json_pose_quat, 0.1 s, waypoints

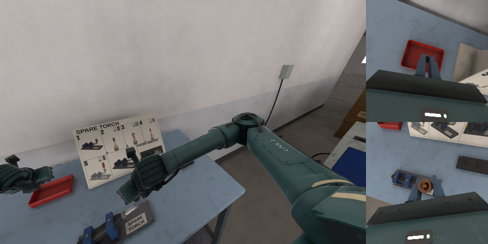R 431 24 174, 49 34 -80, 56 -83 0, 26. L 672 386 102, 62 14 -77, 24 -97 1, 8. Base. Camera 113 -35 576, 82 -34 -46, -39 -92 0
{"right": {"position": [0.431, 0.024, 0.174], "rotation": [0.093, -0.907, -0.278, -0.301], "gripper": 0.026}, "left": {"position": [0.672, 0.386, 0.102], "rotation": [0.035, -0.933, -0.115, -0.338], "gripper": 0.008}, "base": [0.000, 0.000, 0.000]}

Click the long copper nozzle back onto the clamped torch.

{"right": {"rotation": [0.095, -0.910, -0.274, -0.297], "gripper": 0.055}, "left": {"position": [0.672, 0.386, 0.092], "rotation": [0.034, -0.933, -0.119, -0.337], "gripper": 0.006}, "base": [-0.001, 0.000, 0.000]}
